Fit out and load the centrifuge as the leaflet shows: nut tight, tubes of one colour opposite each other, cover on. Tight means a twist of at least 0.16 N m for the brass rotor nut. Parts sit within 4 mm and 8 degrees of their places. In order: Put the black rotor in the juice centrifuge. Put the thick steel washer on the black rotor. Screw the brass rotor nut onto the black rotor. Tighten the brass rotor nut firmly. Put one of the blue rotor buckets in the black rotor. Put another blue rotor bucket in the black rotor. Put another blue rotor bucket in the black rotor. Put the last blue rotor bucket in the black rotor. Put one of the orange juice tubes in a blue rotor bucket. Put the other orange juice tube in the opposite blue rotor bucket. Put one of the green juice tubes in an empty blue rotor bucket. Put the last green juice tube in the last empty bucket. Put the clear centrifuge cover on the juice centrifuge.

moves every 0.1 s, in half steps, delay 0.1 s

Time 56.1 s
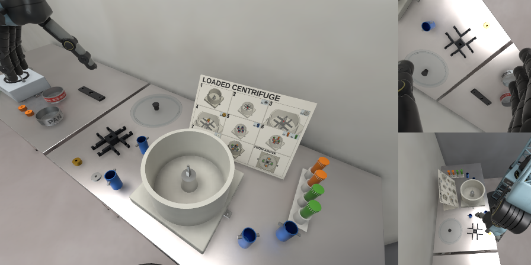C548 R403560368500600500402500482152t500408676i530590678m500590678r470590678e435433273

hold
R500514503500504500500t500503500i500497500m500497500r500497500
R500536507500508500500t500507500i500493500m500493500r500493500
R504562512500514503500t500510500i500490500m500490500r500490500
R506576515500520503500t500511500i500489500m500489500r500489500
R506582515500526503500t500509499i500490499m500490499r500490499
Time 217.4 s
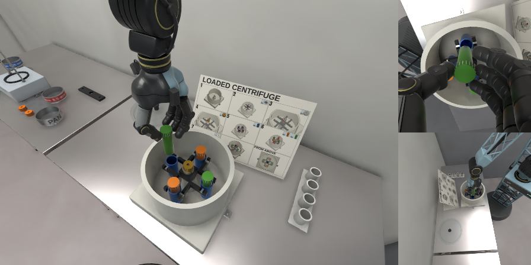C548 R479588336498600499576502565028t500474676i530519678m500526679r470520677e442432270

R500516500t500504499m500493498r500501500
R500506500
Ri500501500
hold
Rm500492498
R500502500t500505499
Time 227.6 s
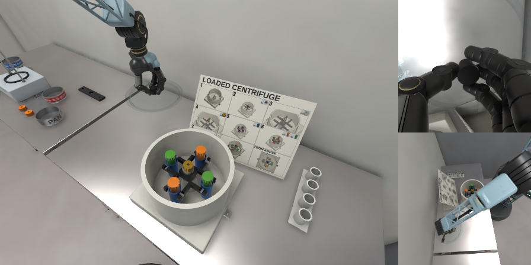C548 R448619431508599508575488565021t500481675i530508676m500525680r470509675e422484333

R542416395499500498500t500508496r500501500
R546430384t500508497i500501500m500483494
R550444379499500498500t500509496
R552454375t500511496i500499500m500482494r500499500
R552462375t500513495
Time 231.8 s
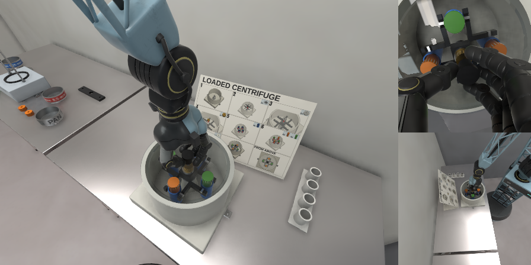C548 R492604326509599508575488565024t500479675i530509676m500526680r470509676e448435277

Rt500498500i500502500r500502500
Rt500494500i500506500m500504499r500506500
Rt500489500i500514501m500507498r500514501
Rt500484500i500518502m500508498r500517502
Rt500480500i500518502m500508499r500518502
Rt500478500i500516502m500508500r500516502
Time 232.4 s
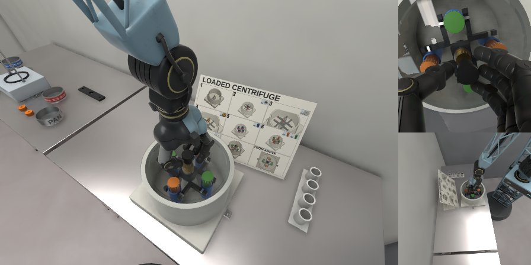C548 R492604326509599508575488565040t500469675i530524677m500533678r470524677e448435277

Rt500481500m500505500r500511501
Rt500485500i500506500m500502500
hold
R499498498t500494501m500499500
R499488498t500497501
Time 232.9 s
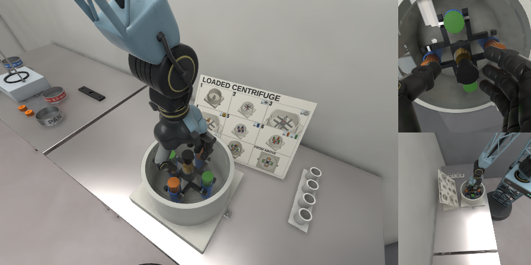C548 R492604326508599508575489565064t500451674i530537678m500539678r470537678e448435276

R499466498t500502501
R499436498t500510501
R500412500t500511501
R500396500
R501402502t500505500
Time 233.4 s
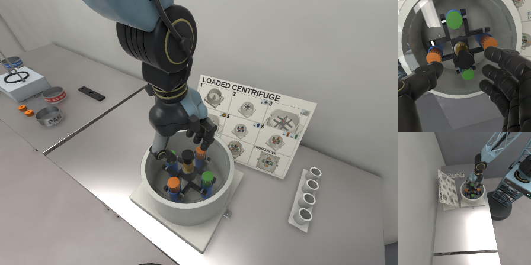C548 R492590326509599508575488565058t500457676i530537678m500538678r470537678e444431266

R501420502
R502452499
R501478502498500501500
hold
hold
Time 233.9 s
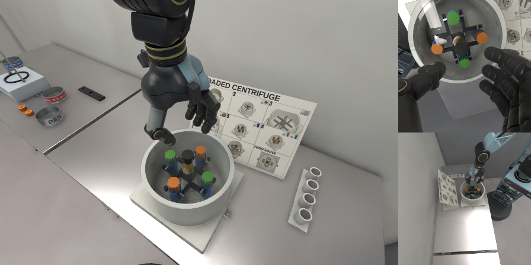C548 R492575326508599508575488565055t500460676i530537678m500538678r470537678e441426250

hold
hold
hold
hold
hold
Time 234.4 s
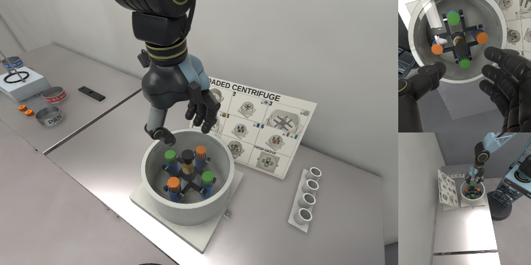C548 R492575326508599508575489565055t500460676i530537678m500538678r470537678e441426251

hold
hold
hold
hold
hold
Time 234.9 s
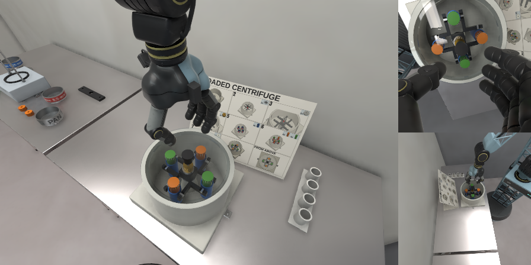C548 R492575326508599508575489565055t500460676i530537678m500538678r470537678e441426251

done
